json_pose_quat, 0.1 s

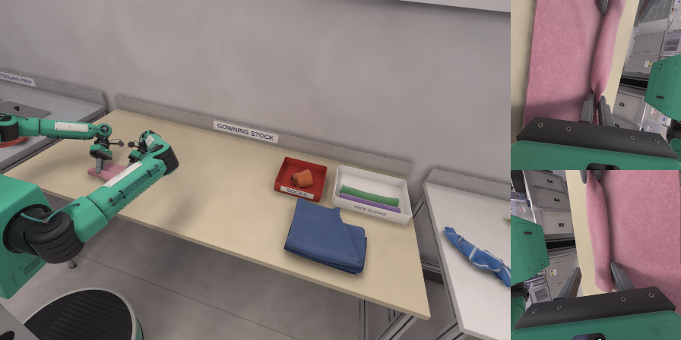R 564 -58 42, -79 18 -59, 60 6 -80, 57. L 560 109 27, -74 -32 -59, -61 -5 79, 10. Base. Camera -225 -852 901, 76 18 -62, 28 -96 7
{"right": {"position": [0.564, -0.058, 0.042], "rotation": [0.381, -0.639, -0.620, 0.249], "gripper": 0.057}, "left": {"position": [0.560, 0.109, 0.027], "rotation": [0.400, 0.694, -0.561, -0.210], "gripper": 0.010}, "base": [0.000, 0.000, 0.000]}

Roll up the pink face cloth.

{"right": {"position": [0.564, -0.058, 0.045], "rotation": [0.377, -0.641, -0.622, 0.246], "gripper": 0.061}, "left": {"position": [0.561, 0.109, 0.026], "rotation": [0.402, 0.693, -0.560, -0.211], "gripper": 0.007}}
